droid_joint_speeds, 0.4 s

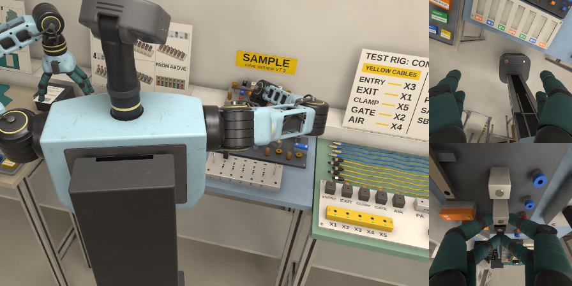R joints 57 64 -76 79 -71 57 21, 518 -319 55, 17 47 -86, -94 33 0, 16, tips 18 -16 130, 19 16 131, -19 5 127, -19 -6 127. L joints 104 61 -78 124 -70 106 -23, 362 203 341, 0 0 -100, 0 -100 0, 112, tips 19 66 131, 19 -66 131, -19 -66 131, -19 66 131. Torso joints 799. Base. Camera -620 -89 992, 75 -11 -66, -11 -99 4

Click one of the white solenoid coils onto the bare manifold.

[-0.08, 0.56, 0.00, 0.80, -0.04, -0.15, 0.26, 0.99, 0.000, -0.004, 0.004, 0.000, 0.003, 0.001, 0.000, 0.003, 0.000, 0.000, -0.003, 0.000, 0.00, 0.00, 0.00, 0.00, 0.00, 0.00, 0.00, 0.00, 0.000, 0.000, 0.000, 0.000, 0.000, 0.000, 0.000, 0.000, 0.000, 0.000, 0.000, 0.000, 0.000, 0.000, 0.000, 0.000]
